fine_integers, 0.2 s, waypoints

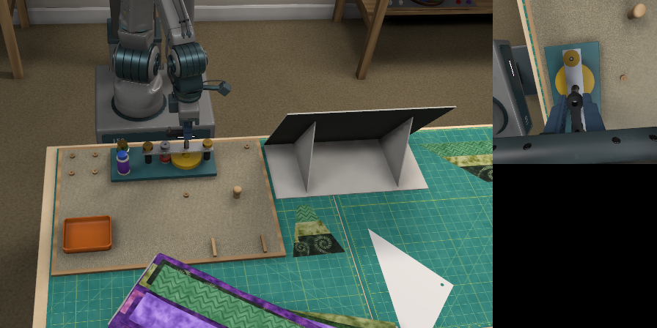R 371 111 133, 0 1 -100, 100 -2 0, 21. Base. Camera 1443 -17 1223, -65 18 -74, 16 98 9
37135,11054,13342,-22429,-21943,-100,2090,0,0,0

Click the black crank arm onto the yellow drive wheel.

37178,10932,12576,-22201,-22229,44,1336,-1,-3,3
